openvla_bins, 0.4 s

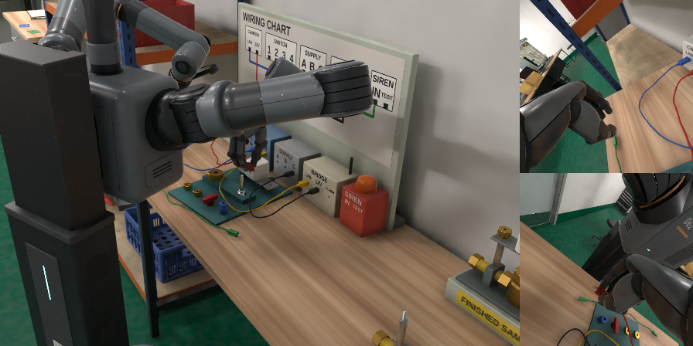R -26 -24 1277, -2 89 45, -83 24 -51, 7, tips 17 35 123, 25 59 124, 6 58 124, -14 43 56. L -252 -164 1568, -2 89 45, 70 33 -64, 22, tips 17 -28 124, 25 -66 125, 6 -66 125, -13 -40 67. Base. Camera 747, 2 -89 -45

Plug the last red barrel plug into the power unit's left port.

122 117 150 128 99 113 0 128 128 128 128 128 128 128 128 128 128 128 128 103 127 134 130 77 101 58 128 128 128 128 128 128 128 128 128 128 128 128 128 128 128
